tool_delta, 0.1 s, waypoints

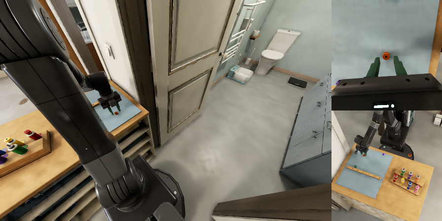R -319 537 476, 0 100 0, 74 0 67, 35. Base. Head -45 48. Camera 576, 0 74 67, 100 0 0

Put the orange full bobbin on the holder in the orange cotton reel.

R503500508 B500500500 E502499
